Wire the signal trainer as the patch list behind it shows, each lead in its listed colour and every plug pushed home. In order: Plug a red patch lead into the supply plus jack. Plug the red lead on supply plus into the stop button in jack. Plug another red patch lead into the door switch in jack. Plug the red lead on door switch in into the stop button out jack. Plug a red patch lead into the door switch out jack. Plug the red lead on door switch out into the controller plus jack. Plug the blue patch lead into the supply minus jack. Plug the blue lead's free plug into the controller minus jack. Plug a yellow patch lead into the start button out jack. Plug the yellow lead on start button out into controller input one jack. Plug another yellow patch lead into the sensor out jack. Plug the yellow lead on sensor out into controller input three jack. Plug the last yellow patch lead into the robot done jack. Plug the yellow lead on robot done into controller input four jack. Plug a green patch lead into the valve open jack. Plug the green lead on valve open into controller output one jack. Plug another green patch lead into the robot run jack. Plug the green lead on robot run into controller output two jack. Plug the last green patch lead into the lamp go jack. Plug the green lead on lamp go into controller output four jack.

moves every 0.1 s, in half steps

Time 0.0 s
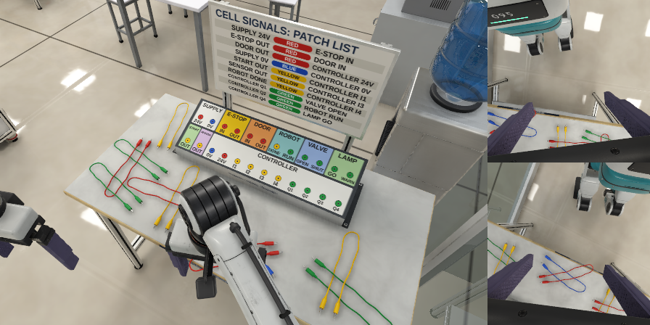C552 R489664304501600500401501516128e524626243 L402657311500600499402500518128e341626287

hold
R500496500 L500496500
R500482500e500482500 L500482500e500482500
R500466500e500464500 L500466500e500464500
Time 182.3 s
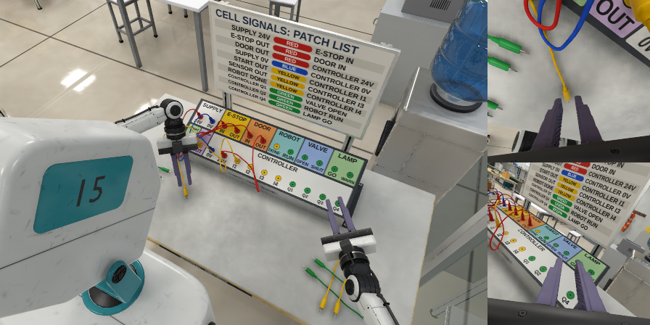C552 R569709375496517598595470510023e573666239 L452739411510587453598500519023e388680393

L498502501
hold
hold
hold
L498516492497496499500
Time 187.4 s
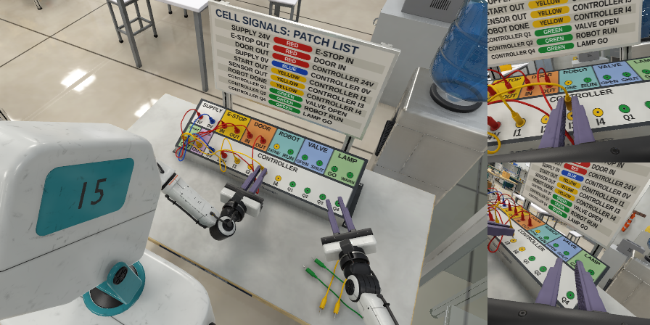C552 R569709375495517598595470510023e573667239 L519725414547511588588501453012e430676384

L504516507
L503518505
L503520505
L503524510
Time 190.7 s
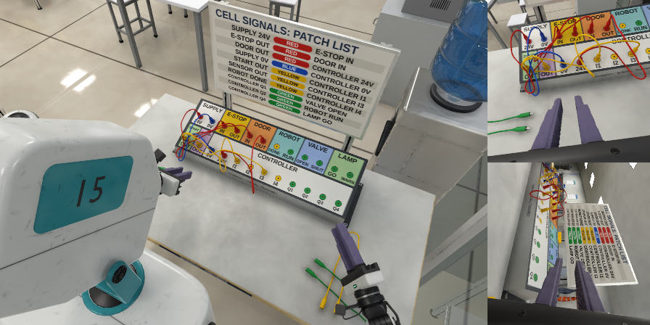C552 R569713357472490596510401492023e572670239 L452716405533570563588502452024e360651387

R502504481522486454500 L375480522457498521500
R502506481520484454500 L376482521456498524500
R502508481520482454500 L374480520456500524500
R502508481523482455500 L372476516457500521500
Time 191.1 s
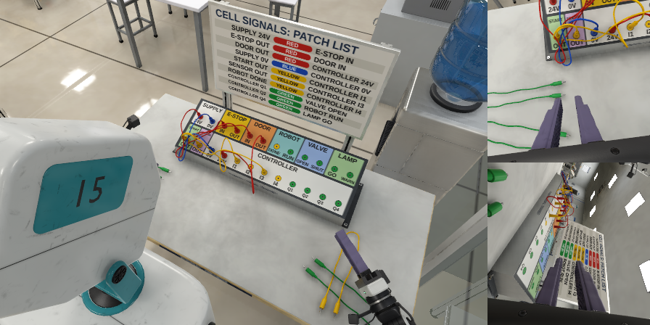C552 R569714352457487589476406475023e574672244 L424712410519591537588501453024e338653372

R500506482523482455500 L374478516464500518500
R500506482523482455500e507502537 L381484516474500515500
R500506482523480455500e507506537 L404488514485498510500
R502506481523478457500e503510532 L433490509494498505500
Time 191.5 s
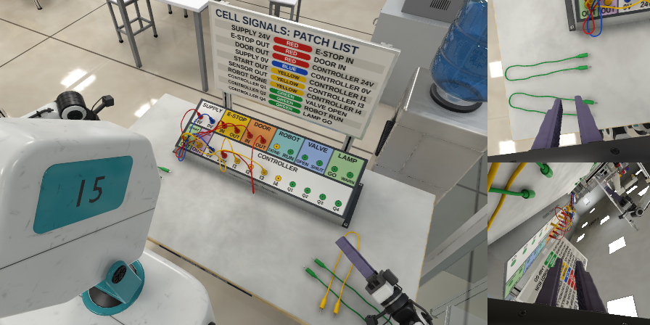C552 R569715348440490579452425454023e575673251 L400708413510598517588499452024e330658364

R501508479523476457500e503508537 L464494504
R501508479523476457500 L488498504499500503500
R500508482524476459500
R500508482523474462500 L500500500
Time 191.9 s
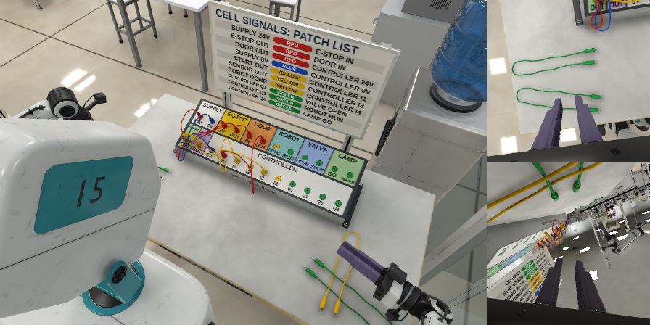C552 R568717343425499566442454433023e575675259 L396707414509598516588500452024e329659363

R500508482523470462500
R500508482523470462500
R500508482522468463500
R499508480522466463500
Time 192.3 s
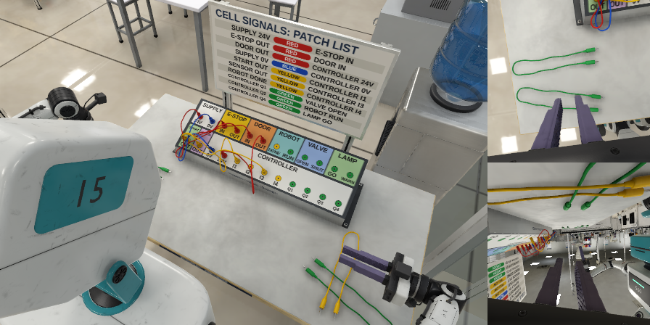C552 R568719338413513548451483414023e575676269 L395707413509598516588500452024e329659363

R499510480521466465500
R501510479521464465500
R501510479519462466500
R499510480518462469500e494474543
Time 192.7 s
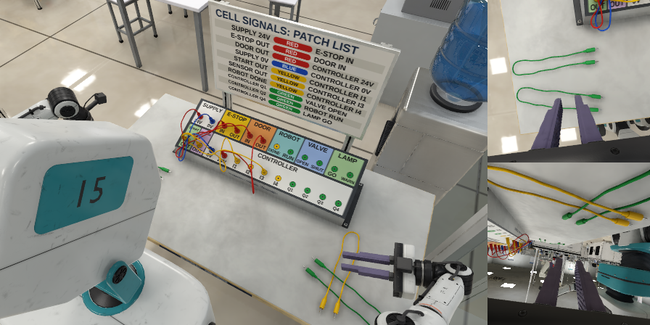C552 R568722333409531526475509404023e573674278 L395707413509598516588500452024e329659363

R497510481514464473500e493464539
R501508484511468477500e491464536
R501508484510468479500e493476526
R500510482511462477500e495478513 Le500500500
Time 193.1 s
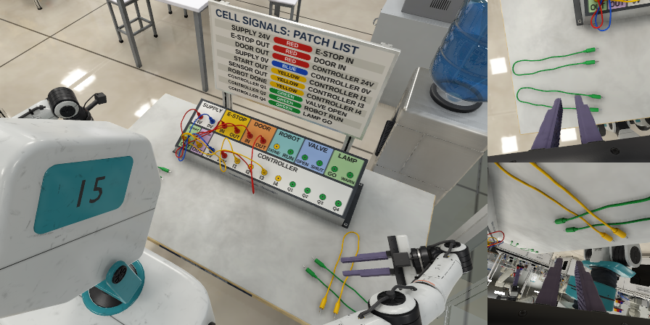C552 R569724329412546507504520402023e572667285 L395707413509598516588500452024e329659363

R501512479510456475500e499474507
R500512478510454475500e500474504
R502512477506452477500e498480501
R502514477504452476500e499476503
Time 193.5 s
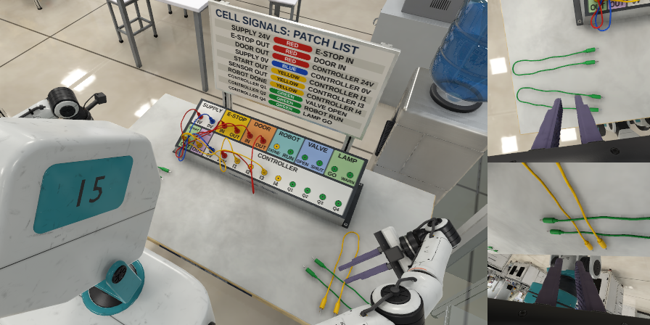C552 R569727323424562481541523412023e572662286 L395707413509598516588500452024e329659363

R500514478500452478500e496472504
R499516476497450479500
R500518473495450480500
R497528468490450480500
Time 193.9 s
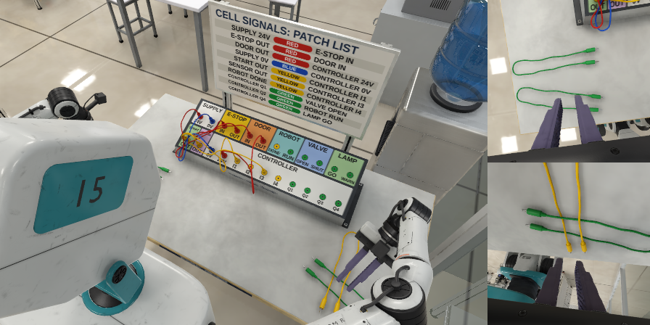C552 R570731318447572455574513434023e571657288 L395707413509598516588500452024e329659363

R497536463488456484500
R497542466491472491500
R497540475496486496500
R497524486
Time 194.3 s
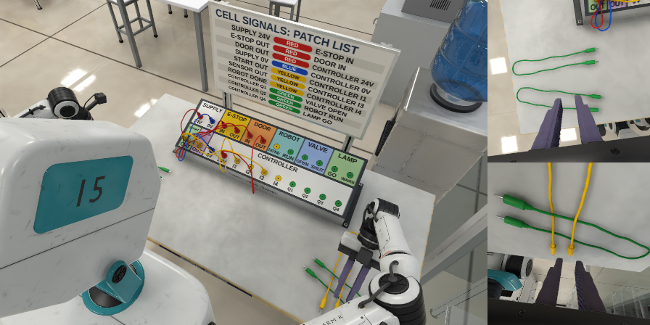C552 R570740311466573440588502453023e570657289 L395707413509598516588500452024e329659363

hold
R500500500
hold
R499504498502498499500
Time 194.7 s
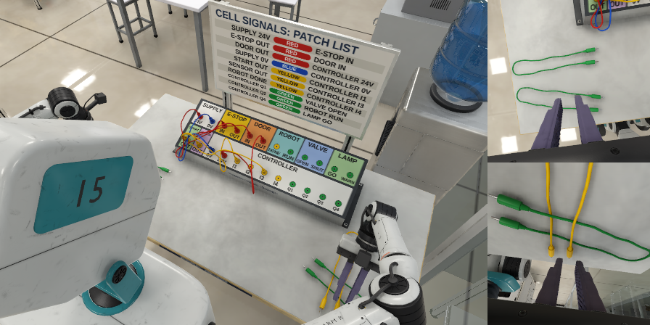C552 R570741310467573440588502453023e570657289 L395707413509598516588500452024e329659363

R496520493504494498500
R494534487504492498500e507518483
R495536489502494499500e507528483
R498530496
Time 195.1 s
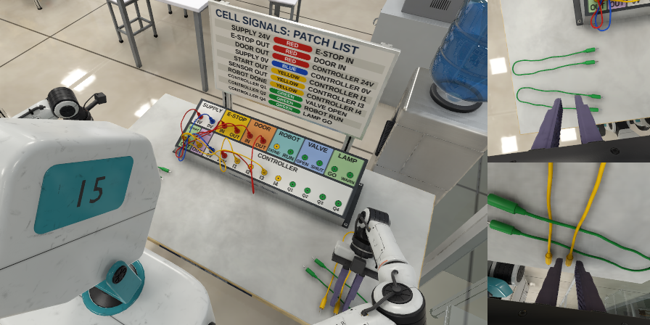C552 R569747308470574440590502457023e571660287 L396707413509598516588500452024e329659363

R500516500
hold
R500500500
hold
R500500500500500500477
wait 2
